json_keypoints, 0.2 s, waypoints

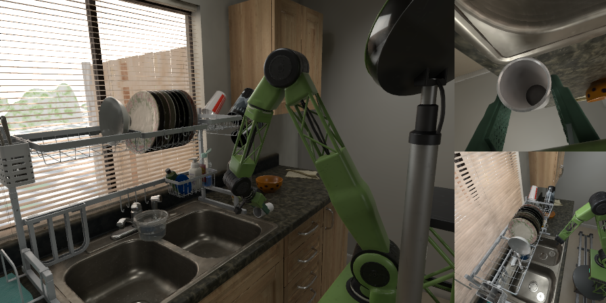R 550 -72 988, -2 -69 -72, 100 -6 2, 47. Base. Camera -153 941 1507, 65 -73 -20, -75 -66 -3
{"arm": {"points": [552.8, 10.4, 1074.7, 516.6, -70.3, 987.0, 583.7, -74.2, 988.7]}, "base": [0.0, 0.0, 0.000]}

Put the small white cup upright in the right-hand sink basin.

{"arm": {"points": [556.4, 8.1, 1108.2, 527.5, -61.2, 1010.5, 582.4, -70.2, 1016.7]}, "base": [-0.1, -0.2, 0.000]}
